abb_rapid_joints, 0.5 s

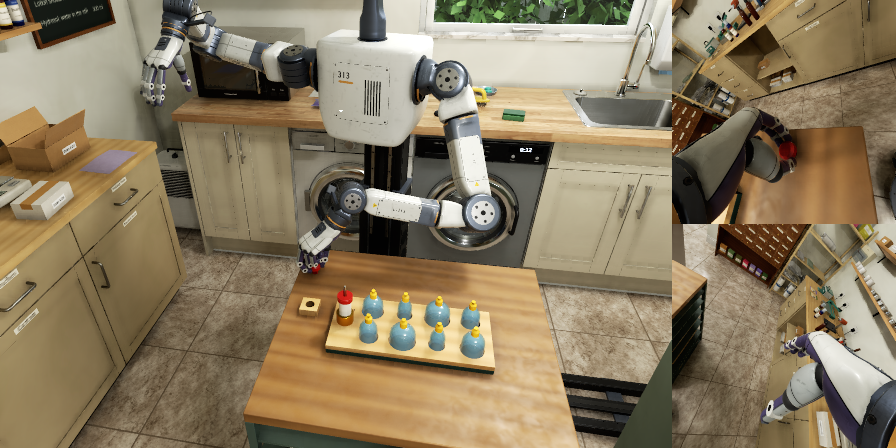R joints 73 101 -37 124 -83 84 -153, 379 -420 433, 0 0 -100, 100 0 0, 96, tips 15 -12 123, 21 106 124, 4 106 125, -13 107 122, -28 104 102. L joints 27 26 -62 115 22 -69 24, 414 -13 25, -1 0 -100, -72 70 1, 22, tips 16 -27 124, 24 -65 125, 6 -65 125, -10 -40 64, -22 -39 57. Torso joints 842. Base. Camera 1286 469 818, -75 -36 -55, -42 91 -2
T_ROB_R: MoveAbsJ [72.6,101.3,-36.8,123.9,-82.7,84.3,-153.2], vmax, fine, tool0;
T_ROB_R: g_MoveTo 96.0;
T_ROB_R: Set_thumb [15.0,-12.0,123.1];
T_ROB_R: Set_index [21.1,105.7,124.2];
T_ROB_R: Set_middle [4.0,106.2,125.3];
T_ROB_R: Set_ring [-12.5,106.7,121.6];
T_ROB_R: Set_little [-28.1,104.4,102.2];
T_ROB_L: MoveAbsJ [26.8,25.8,-61.7,114.6,22.2,-68.8,24.4], vmax, fine, tool0;
T_ROB_L: g_MoveTo 22.4;
T_ROB_L: Set_thumb [15.6,-27.5,124.1];
T_ROB_L: Set_index [23.8,-65.0,125.3];
T_ROB_L: Set_middle [5.9,-64.7,125.4];
T_ROB_L: Set_ring [-10.1,-40.1,63.7];
T_ROB_L: Set_little [-21.5,-39.4,57.4];
Set_torso [842.4];
Set_base [0.0,0.0,0.0];

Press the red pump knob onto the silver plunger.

T_ROB_R: MoveAbsJ [72.6,101.2,-36.7,123.9,-82.8,84.5,-153.1], vmax, fine, tool0;
T_ROB_R: Set_thumb [14.9,-11.9,123.1];
T_ROB_L: MoveAbsJ [33.6,29.1,-55.5,119.5,33.2,-75.8,22.1], vmax, fine, tool0;
T_ROB_L: g_MoveTo 7.4;
T_ROB_L: Set_thumb [17.4,-51.5,115.4];
T_ROB_L: Set_index [21.7,-52.0,121.3];
T_ROB_L: Set_middle [5.9,-50.6,119.4];
T_ROB_L: Set_ring [-10.1,-40.0,59.0];
T_ROB_L: Set_little [-20.9,-39.7,53.6];
Set_base [-0.1,0.1,0.0];
